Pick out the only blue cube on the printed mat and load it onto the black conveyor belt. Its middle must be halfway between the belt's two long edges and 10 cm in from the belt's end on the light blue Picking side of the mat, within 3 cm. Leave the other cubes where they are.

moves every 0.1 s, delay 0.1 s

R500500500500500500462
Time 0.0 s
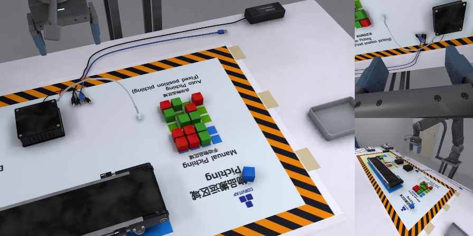C551 R447618393500600500406500467094

R505502499499501500500
R513506496498502499500
R524511492497503499500
R535516489496504499500
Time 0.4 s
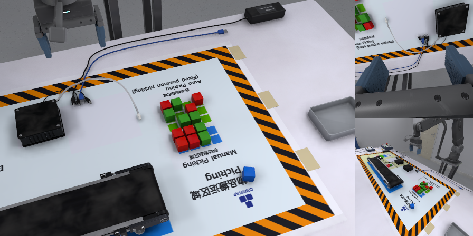C551 R451619392501600498405500469091

R544519487494505498500
R548521485493506498500
R549521484493506498500
R549522484493506498500
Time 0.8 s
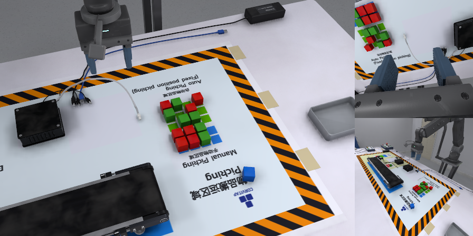C551 R470628386502599490403500477056

R549522484492506498500
R550522484492506499500
R549522484492506499500
R549523485492506499500
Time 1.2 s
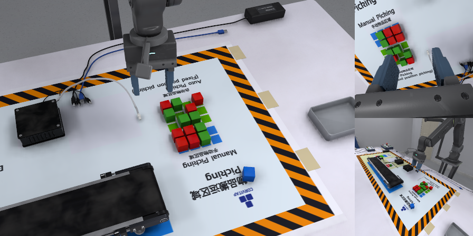C551 R491637379502598479401499485056

R548524485491506499500
R548524484491506499500
R547525484491506499500
R547526484491505499500
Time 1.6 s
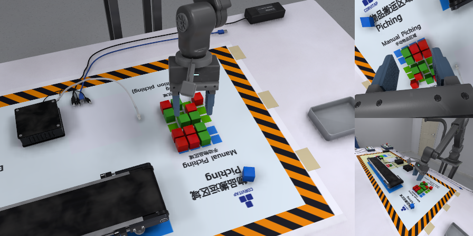C551 R511647373501594467400499495056

R546527485491505499500
R544529485490506500500
R540529486490505500500
R535527487491504500500
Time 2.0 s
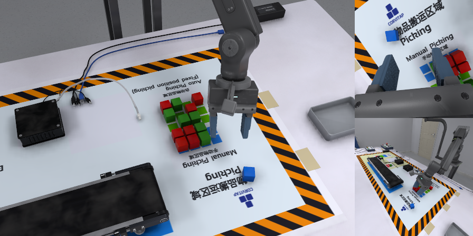C551 R531659367498589455400500503056

R527521490493503500500
R518516493495502500500
R509509495497502500500
R503504498
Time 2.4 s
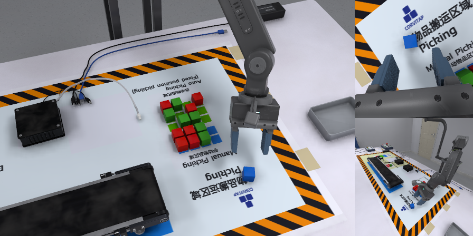C551 R541668364496585447400500507056

R501500499499500500500
hold
hold
R499503495499500500500
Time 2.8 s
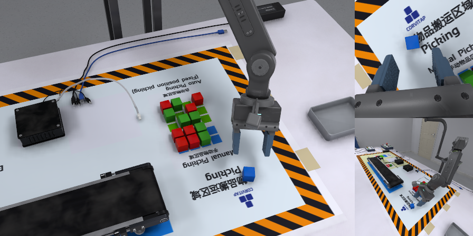C551 R542668363496584446400500508056

R500507490497500501500
R500513484496500501500
R500516481495500500500
R499517482495500500500
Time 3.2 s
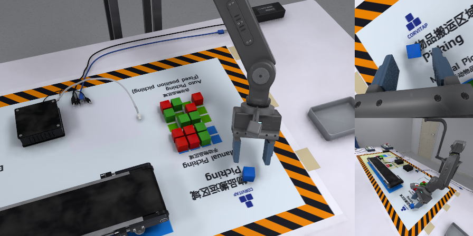C551 R542672358495582443400500508056

R499515486
R500512491
R500508495499499500500
R500504497
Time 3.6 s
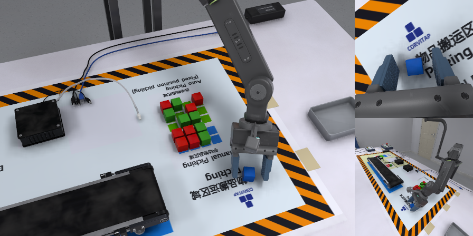C551 R541678353495580440400500508056

R500502499
hold
R500500500500500500460
R500499500500500500460
R500499500500500500460
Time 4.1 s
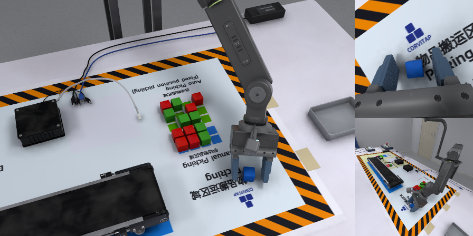C551 R541679353496579439400500507056

hold
hold
R500500500500500500460
R500500500500500500463
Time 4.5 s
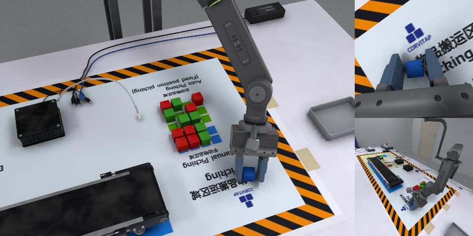C551 R541678353496579439400500507033

hold
hold
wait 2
R500494500
R500487500
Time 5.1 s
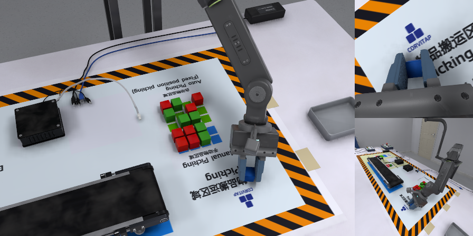C551 R541678353496579439400500507024

R499477499
R497472499
R495474499
R495482499
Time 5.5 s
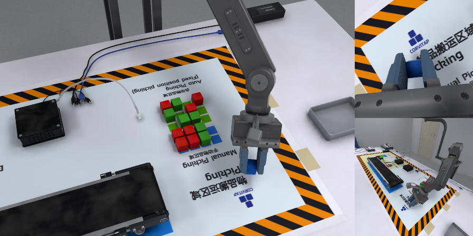C551 R541668352496579439400500507024

R497490499
hold
hold
hold
R494495498
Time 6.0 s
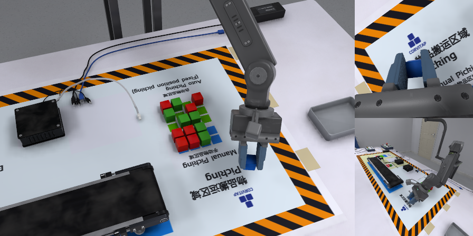C551 R540665352496579439400500507024

R486489496
R473483492
R463482489
R455483486
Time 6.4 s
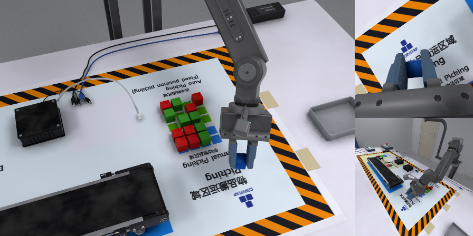C551 R531660350496579439400500507024

R451486485
R448489484
R447491484
R447494484
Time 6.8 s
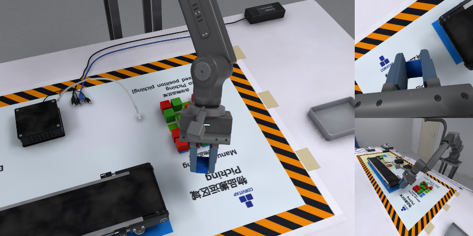C551 R510654343496579439400500507024

R448497484
R449500484
R451502484
R455504486
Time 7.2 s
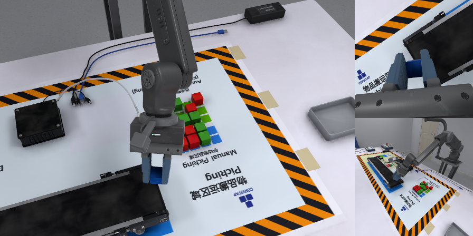C551 R488653336496579439400500507024

R460507488
R467510490
R473513492
R481515494
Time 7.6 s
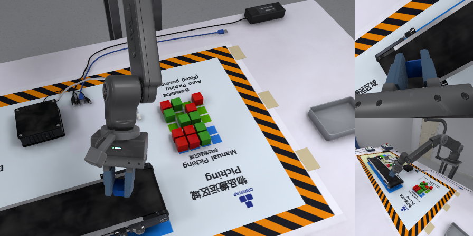C551 R473657331496579439400500507024

R488516496
R495514498
R498510499
hold
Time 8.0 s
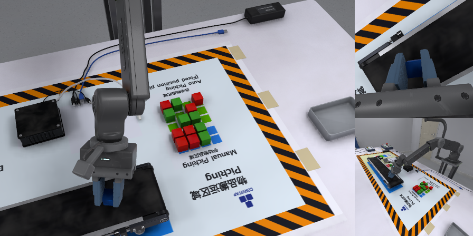C551 R468663330496579439400500507024

R500502500
hold
hold
R500500501500500500522
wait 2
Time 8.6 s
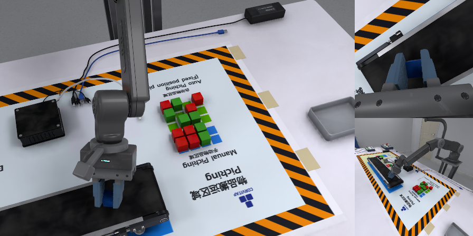C551 R468663330496579439400500507024

hold
hold
hold
R500499500500500500540
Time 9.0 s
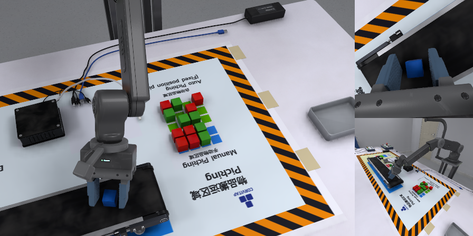C551 R468663330496579439400500507046

R500495502500500500540
R501489506500500500539
R501479514501500500500
R502472521502500500500
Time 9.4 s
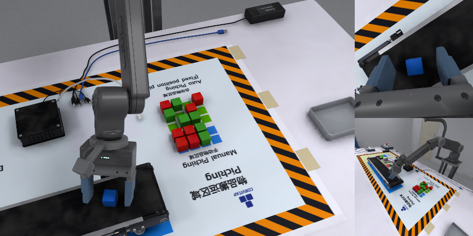C551 R468661331496579439400500507073

R502468527503500500500
R503469532504500499500
R503473531504500499500
R503479527504500500500
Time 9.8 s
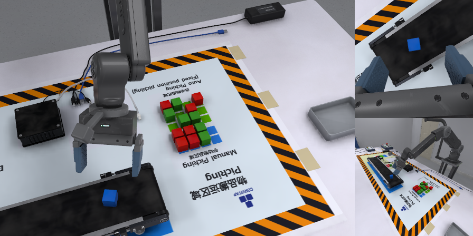C551 R469649342496581442400500507094

R502486520504500500500
R501491514
R500496507
hold
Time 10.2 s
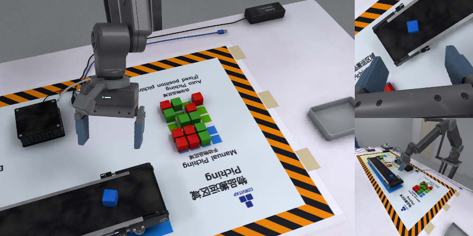C551 R469642351496584446400500507094

hold
R500500500
hold
hold
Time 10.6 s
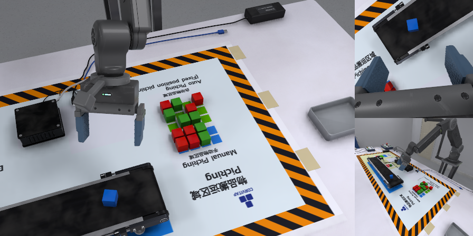C551 R469641351496584446400500507094

hold
hold
hold
hold
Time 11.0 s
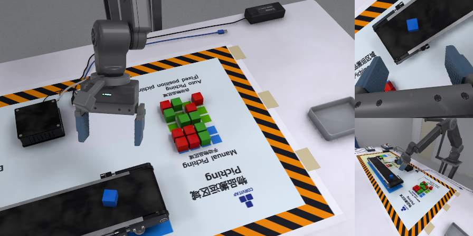C551 R470641351496584446400500507094

done
